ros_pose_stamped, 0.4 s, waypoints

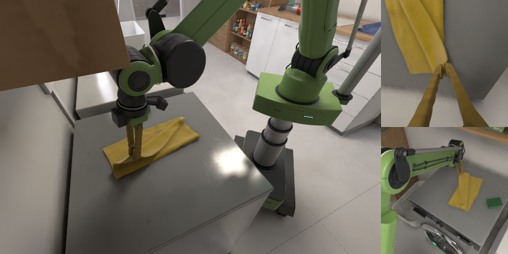R 710 -498 92, 10 -18 -98, 42 90 -12, 2. Camera 943 -226 496, -67 -27 -69, -36 93 -1
pose: {position: {x: 0.7101, y: -0.4977, z: 0.0921}, orientation: {x: 0.211, y: 0.972, z: -0.076, w: 0.066}}
gripper: {position: 0.0024}

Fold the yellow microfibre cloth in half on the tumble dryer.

pose: {position: {x: 0.6946, y: -0.5611, z: 0.1084}, orientation: {x: 0.114, y: 0.978, z: -0.116, w: 0.131}}
gripper: {position: 0.0000}
